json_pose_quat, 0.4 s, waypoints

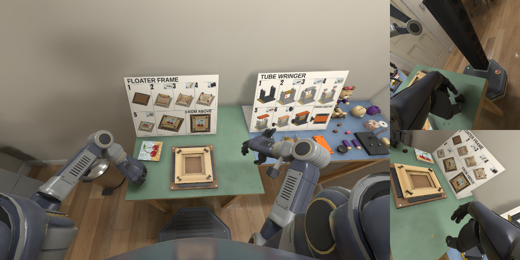R 345 -245 117, 0 0 -100, 82 58 -1, 38, tips 15 20 124, 24 73 125, 7 73 125, -10 40 66, -21 39 59. L 300 238 24, -1 -2 -100, 63 78 -2, 11, tips 15 -28 125, 15 -65 125, 7 -44 74, -10 -40 66, -21 -39 59. Base. Camera 102 -3 709, 54 -3 -84, -5 -100 0
{"right": {"position": [0.345, -0.245, 0.117], "rotation": [0.002, -0.460, -0.888, 0.002], "gripper": 0.038, "thumb": [0.015, 0.020, 0.124], "index": [0.024, 0.073, 0.125], "middle": [0.007, 0.073, 0.125], "ring": [-0.010, 0.040, 0.066], "little": [-0.021, 0.039, 0.059]}, "left": {"position": [0.300, 0.238, 0.024], "rotation": [0.002, -0.333, -0.943, 0.011], "gripper": 0.011, "thumb": [0.015, -0.028, 0.125], "index": [0.015, -0.065, 0.125], "middle": [0.007, -0.044, 0.074], "ring": [-0.010, -0.040, 0.066], "little": [-0.021, -0.039, 0.059]}, "base": [0.000, 0.000, 0.000]}

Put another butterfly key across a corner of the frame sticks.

{"right": {"position": [0.345, -0.244, 0.117], "middle": [0.007, 0.074, 0.125]}, "left": {"position": [0.301, 0.238, 0.020], "rotation": [0.001, -0.333, -0.943, 0.011], "gripper": 0.012, "index": [0.015, -0.066, 0.125], "middle": [0.007, -0.043, 0.074], "ring": [-0.010, -0.040, 0.065], "little": [-0.022, -0.039, 0.058]}}
